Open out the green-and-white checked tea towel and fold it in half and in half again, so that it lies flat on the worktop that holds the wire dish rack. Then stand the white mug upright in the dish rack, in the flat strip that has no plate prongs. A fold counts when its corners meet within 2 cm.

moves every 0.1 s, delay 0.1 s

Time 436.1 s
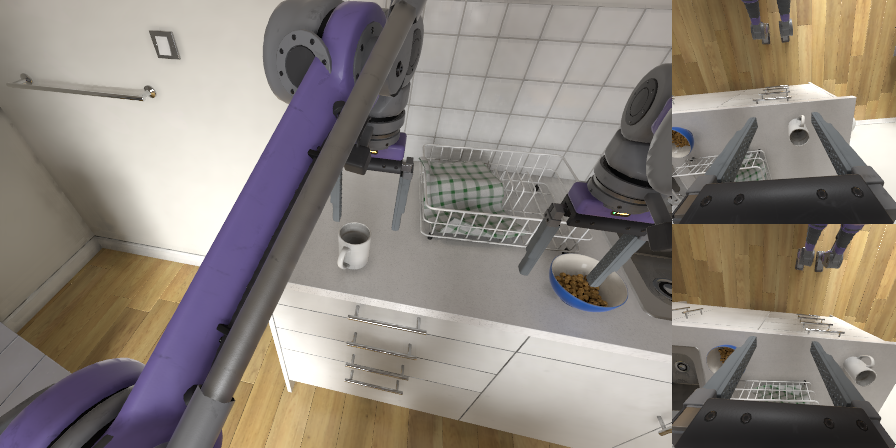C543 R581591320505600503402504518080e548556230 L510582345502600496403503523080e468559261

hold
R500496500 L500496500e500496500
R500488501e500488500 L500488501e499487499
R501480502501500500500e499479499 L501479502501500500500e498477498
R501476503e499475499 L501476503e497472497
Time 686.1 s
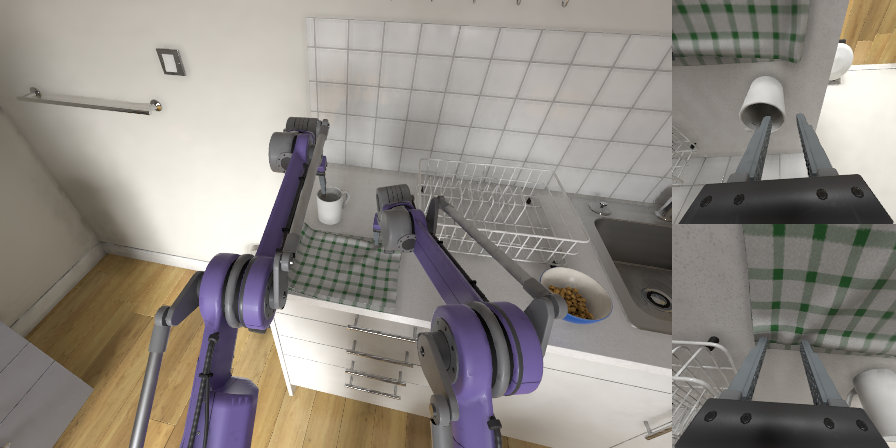C543 R537673410512592536402505519048e542586293 L482642442507595531402501518036e469592316

R501501505
R501501505
hold
hold
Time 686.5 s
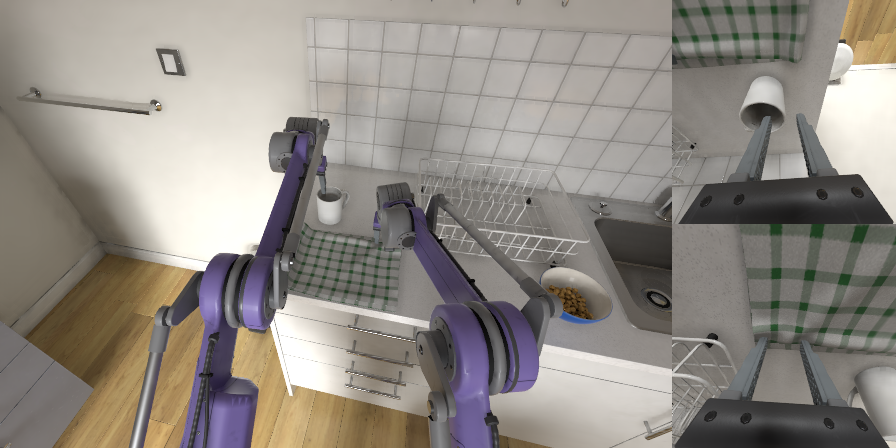C543 R538673412512592536402505519048e542588294 L482642442507595531402501518036e469592316

hold
R501499500
R501496500
R501492500
R500488498
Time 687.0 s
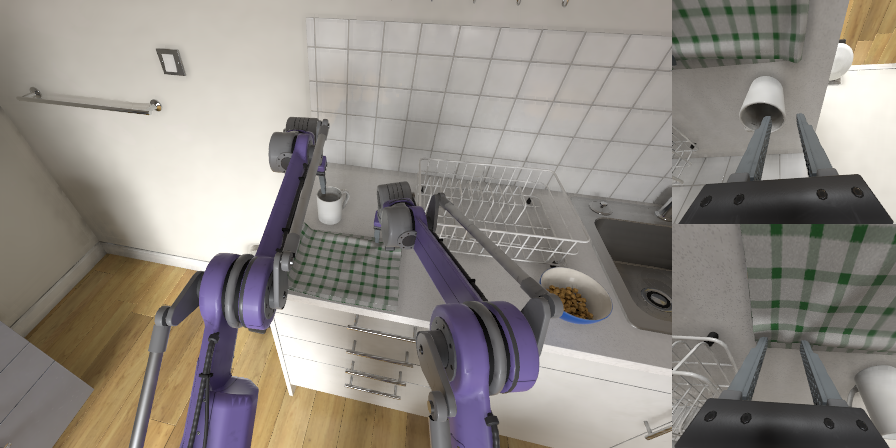C543 R538672412512592536402505519048e542587294 L482642442507595531402502518036e469593316

R501484493
R502482487
R505482479
R508484472
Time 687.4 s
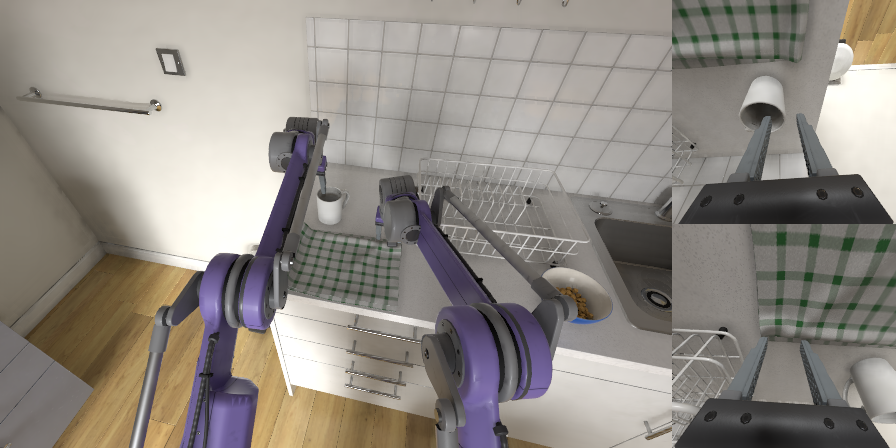C543 R539666409512592536402505519048e542583290 L482643442507595531402502518036e469593316

R510490470
R512496471
R516499471
R519500470
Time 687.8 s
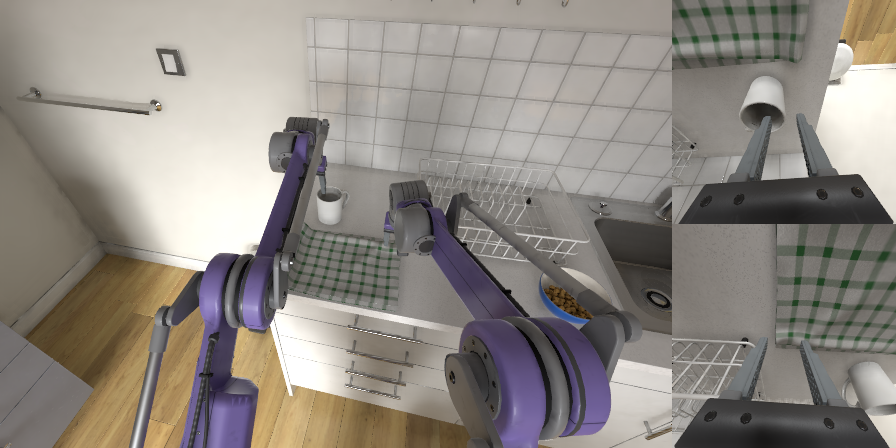C543 R543661397512592537402505519048e545573280 L482642442507595531402502518036e469593316

R523500470
R524500470
R524501472
R521501475
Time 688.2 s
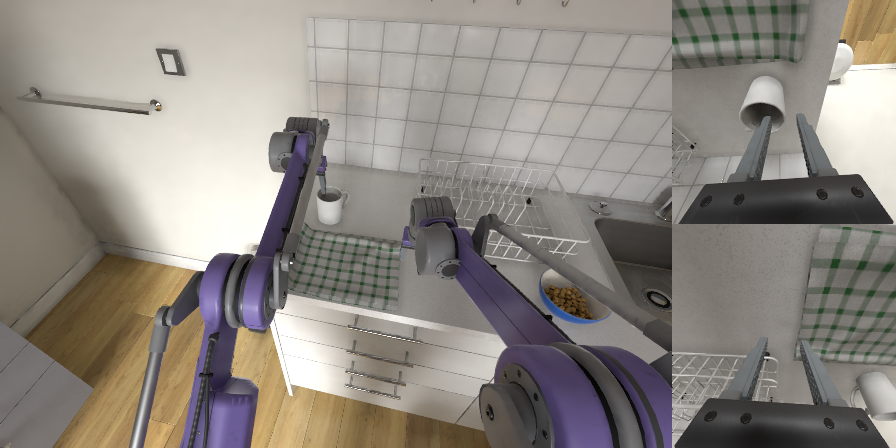C543 R552661384512592537402505519048e548566270 L482642442507595531402502518036e469593316

R517500481
R512499487
R507499494
hold
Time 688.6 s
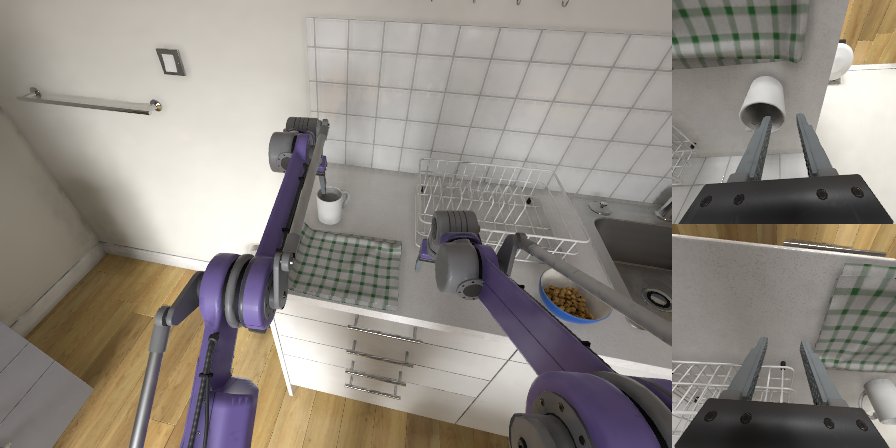C543 R560661375512592537402505519048e550563263 L482642442507595531402502518036e469593316

hold
hold
R505499495501500500500 L500502501
R511496489502500499500 L501504501
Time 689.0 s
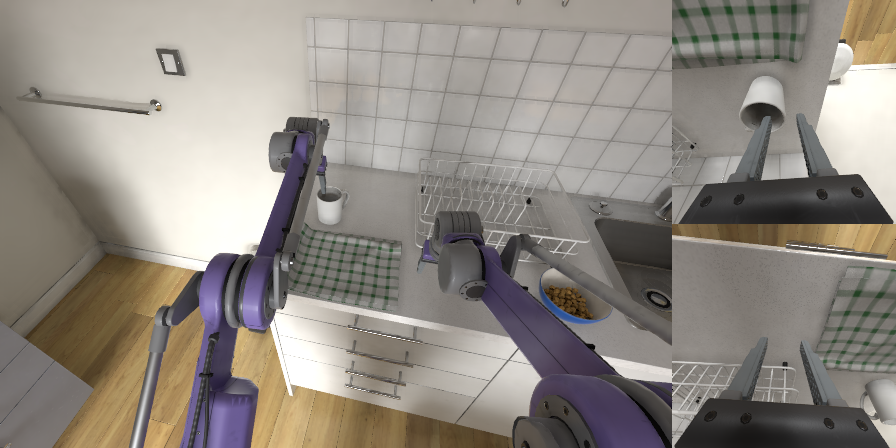C543 R561661375512592537402505519048e550563263 L482643442507595531402502518036e469592316

R517494483504500499500 L501506502
R521492480506500499500 L500507503
R523491477506500499500 L500509504
R524490475506500498500 L500510504
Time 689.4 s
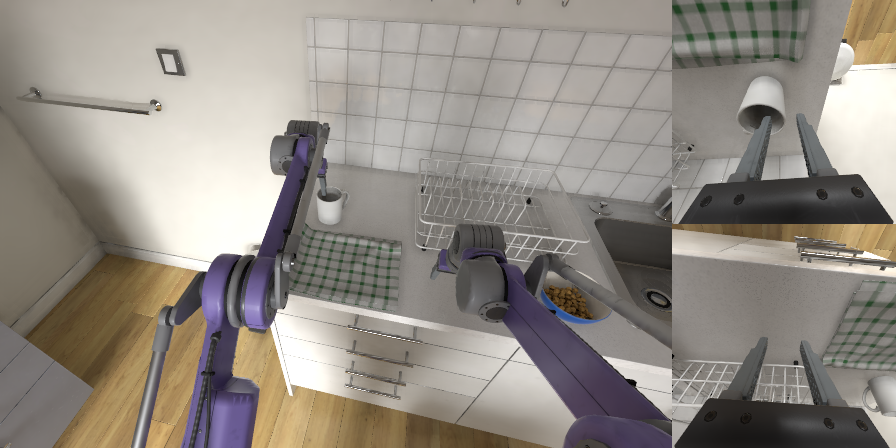C543 R569658367513589543402505520048e551559255 L482645443507595531402501518036e469594317

R523490475507500498500 L500510504
R522490475507500498500 L500509503
R522490476507500498500 L501509503
R522490477507500498500 L501509504500500500503
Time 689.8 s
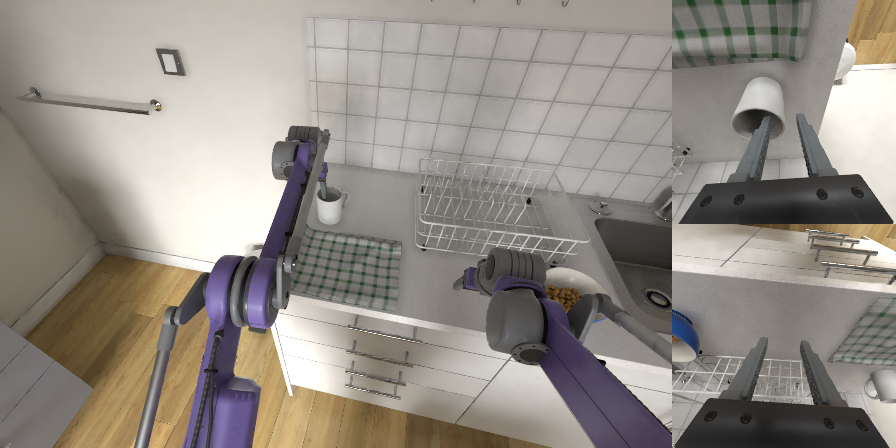C543 R579654357515584552402505520048e550556242 L482650445507595531402502518036e469596318

R522490478506500499500 L501510504
R522489478506500499500 L501510503
R522489478507500498500 L501510503500500500495
R521490478507500498500 L501509504
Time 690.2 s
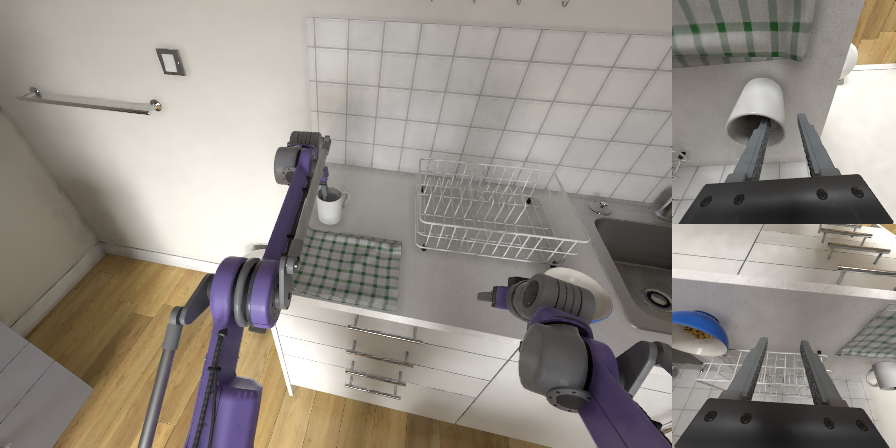C543 R588650347516579560402505520048e547555230 L482654446507595531402502518039e469599320

R519492481506501498500 L500508503
R516492485505501499500 L500507503
R511494488503500499500 L501506502
R508496491502500499500 L501504502
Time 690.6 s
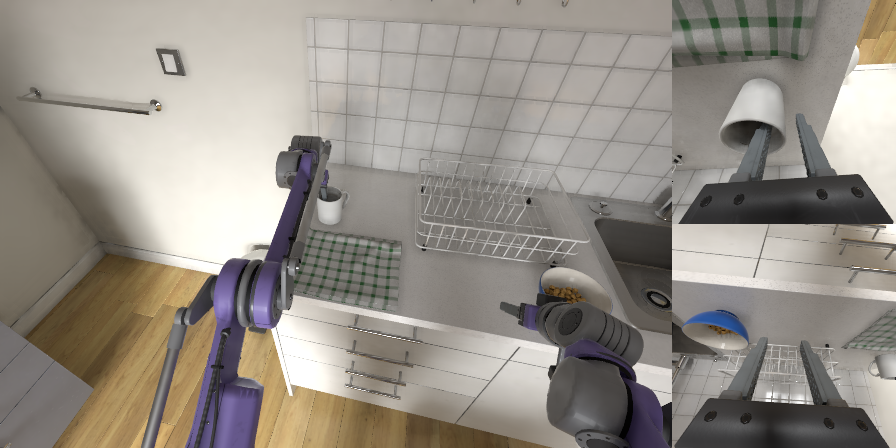C543 R596646339518573566402505521048e543555222 L483657448507595531402502518034e470602321

hold
R501500499501500500500
hold
L500500500500500500466
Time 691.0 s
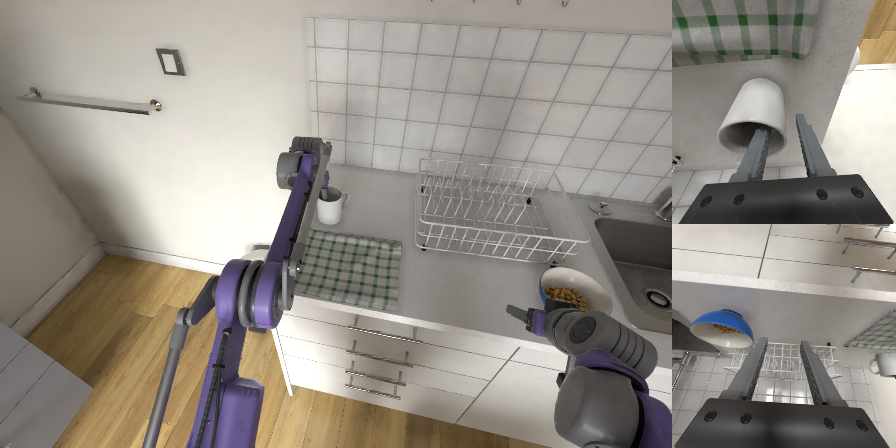C543 R598646338518571568402505521048e541555221 L483658448507595531402502518034e470603322

hold
hold
hold
hold
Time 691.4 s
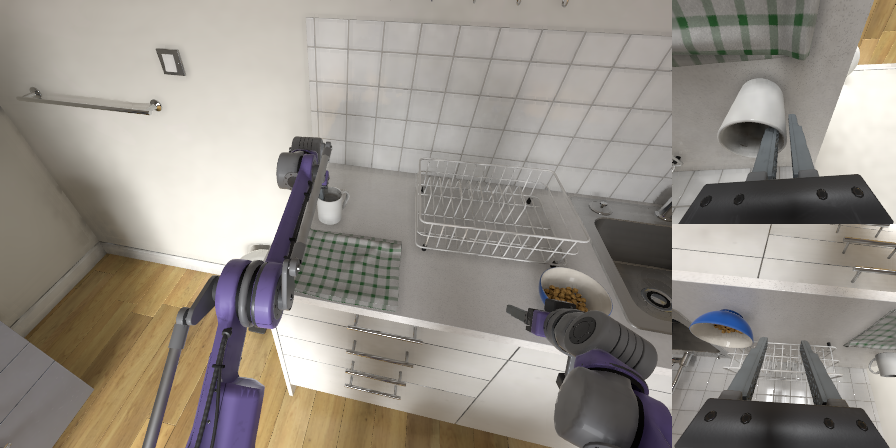C543 R598646338518571568402505521048e541555221 L483658448507595531402502518008e470603322

hold
R500500500
hold
L499501500
hold
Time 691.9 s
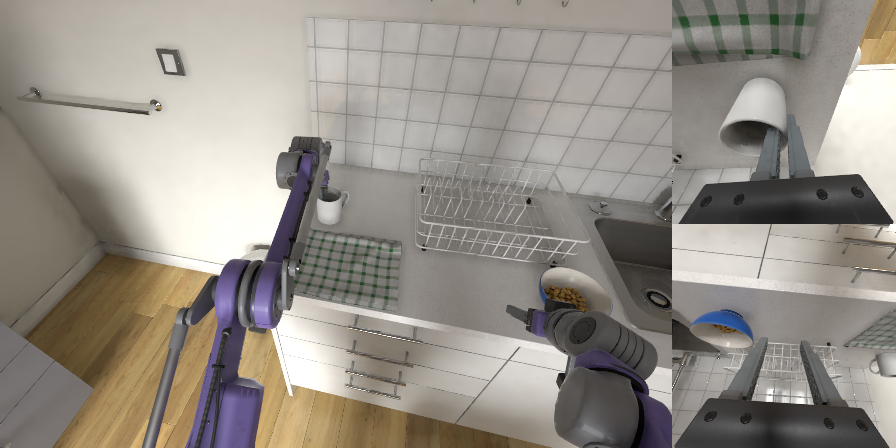C543 R598646338518571568402505521048e541555221 L483658448508595531402502518008e470603322

hold
L499499500
L500497499
L501495499
L502492499
L501490499
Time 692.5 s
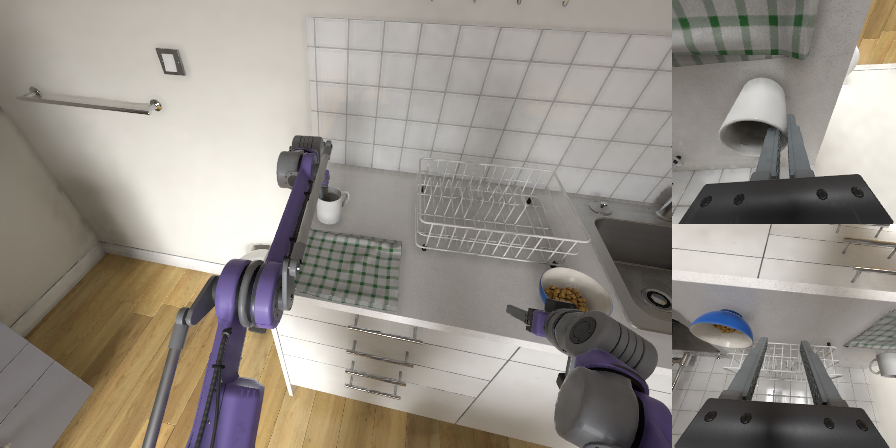C543 R598646338518571568402505521048e541555221 L483657448507595531402501519008e470602321

L500491499501500499500
L500493499
L500495499
hold
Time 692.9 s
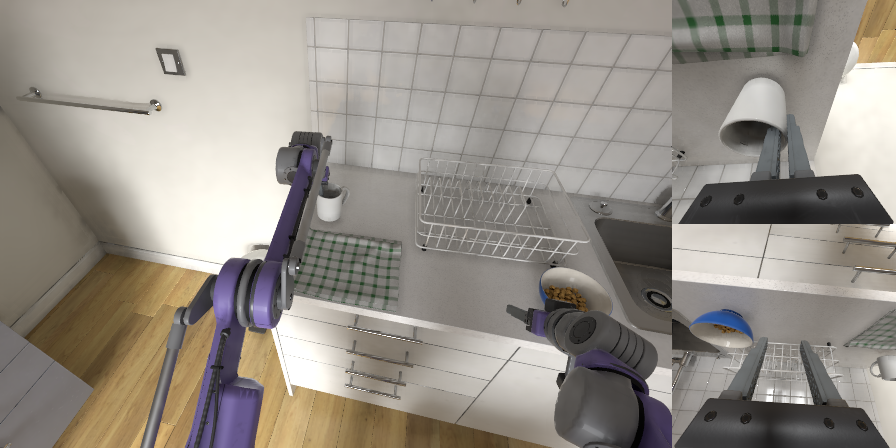C543 R598646338518571568402505521048e541555221 L483654447507594532402501518008e470601321

hold
hold
L501493498
L502485497501500499500
L505478496502500499500
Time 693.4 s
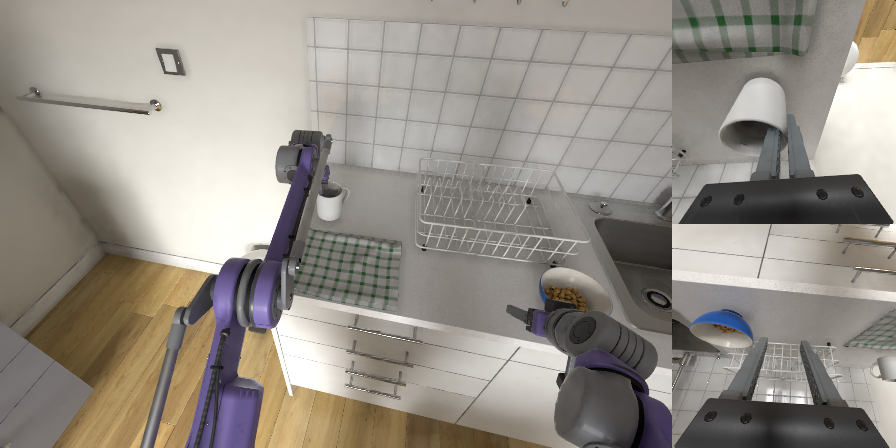C543 R598646338518571568402505521048e541555221 L483652447508594532402502518008e470601320

L507474494502500499500
L510472492502500500500
L512471490503500500500
L517471488503500499500
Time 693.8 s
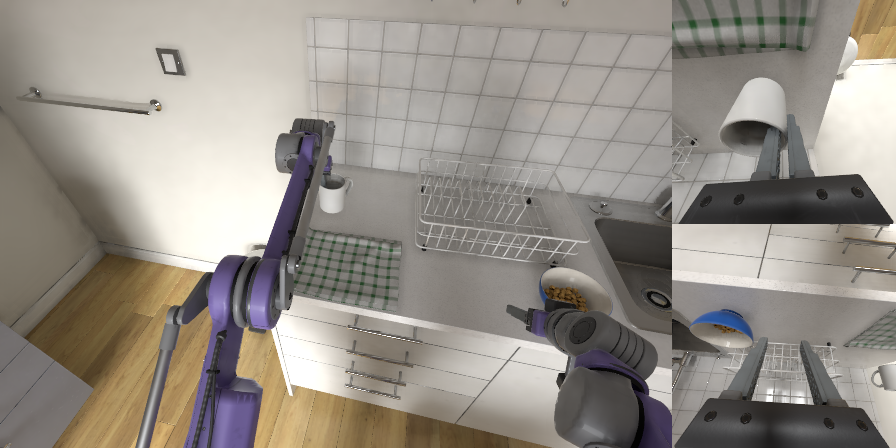C543 R598646338518571568402505521048e541555221 L486642445508593535402501518008e471595317

L521471486503500499500
L525471485502500499500
L529472483502500499500
L532475482503500499500
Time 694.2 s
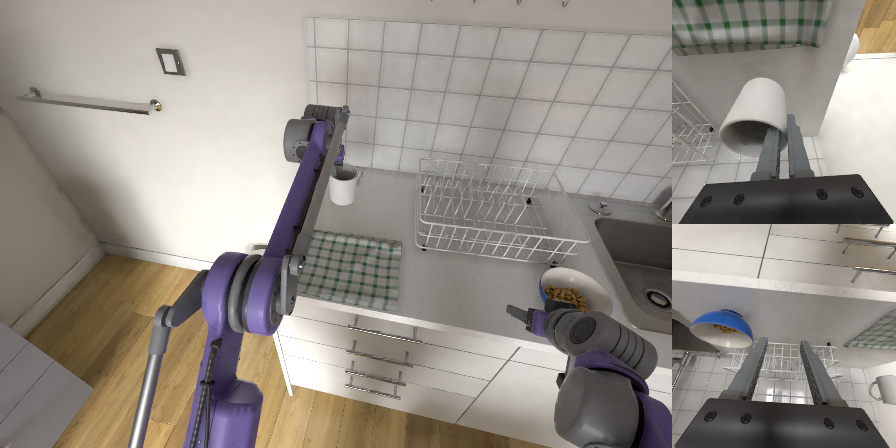C543 R598646338518571568402505521048e541555221 L495630439508592538402501518008e474587311

L535478481503501499500
L536485483502501499500
L537491485502500499500
L538494487502500499500
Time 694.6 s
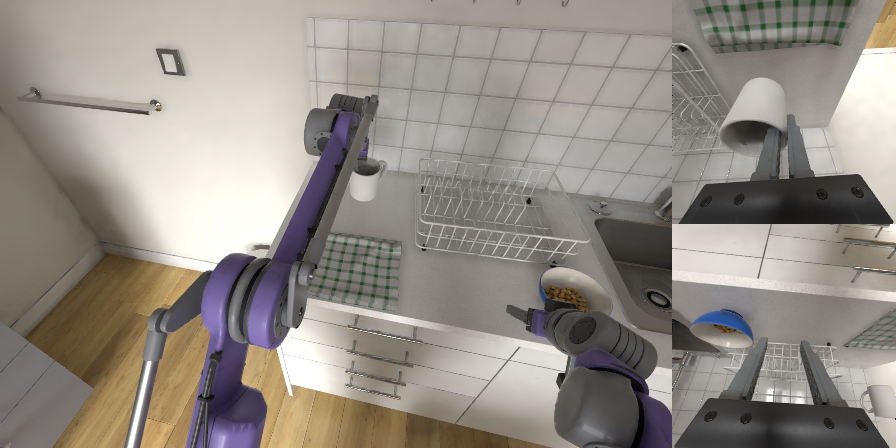C543 R598646338518571568402505521048e541555221 L510621432509590542402501519008e478581304

L540495486502500499500
L541495486502500499500
L542496487502500499500
L540497488
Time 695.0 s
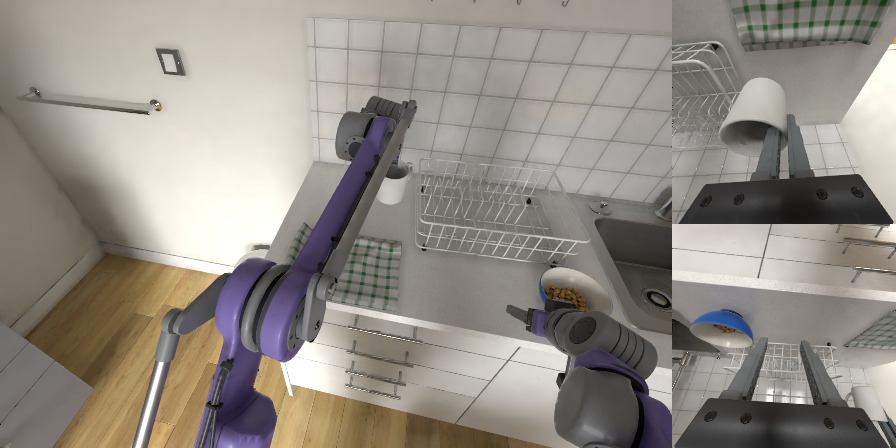C543 R598646338518571568402505521048e541555221 L527619426510589545402501519008e484579301

L537498489501500500500
L534499491
L532500492501500499500
L530502493
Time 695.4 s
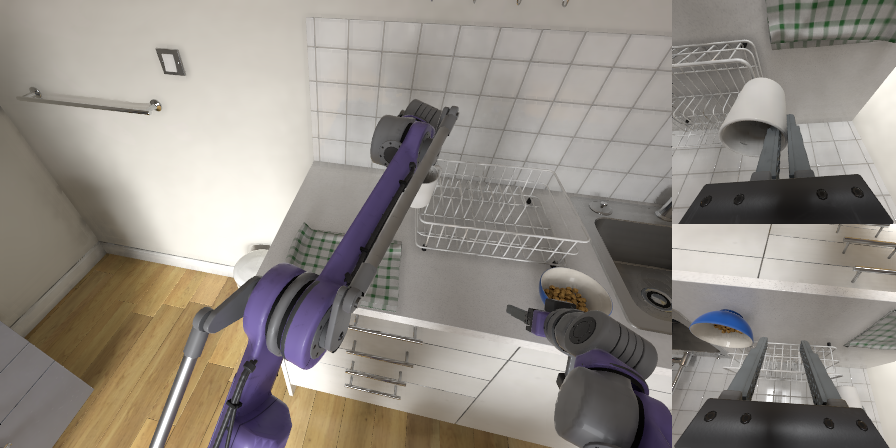C543 R598646338518571568402505521048e541555221 L543618422509588546402501519008e491583301

L528503494
L525504495
L521504497
L516503498
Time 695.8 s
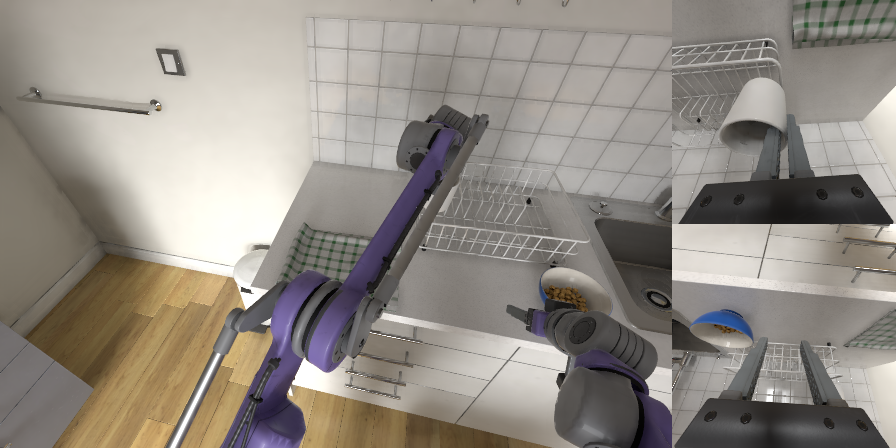C543 R598646338518571568402505521048e541555221 L555620419510588546402501519008e497589303

L510503498501500499500
hold
L501499499
L500499500
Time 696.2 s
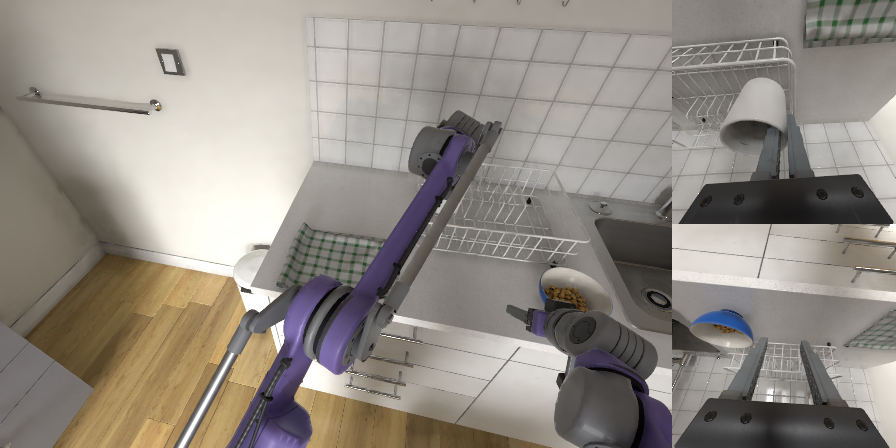C543 R598646338518571568402505521048e541555221 L560621419510588547402501519008e500591303

hold
L500500500500500500500
L501504500
L502508500499500500500
